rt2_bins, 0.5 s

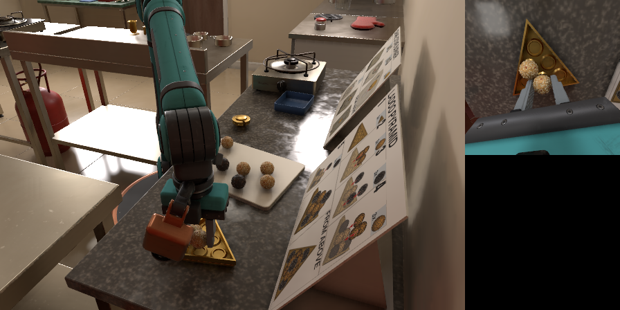R 659 -7 40, 0 0 -100, 40 92 0, 34. Camera 1147 -57 528, -82 20 -53, 25 97 -2

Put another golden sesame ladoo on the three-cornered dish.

0 128 128 122 128 128 128 186
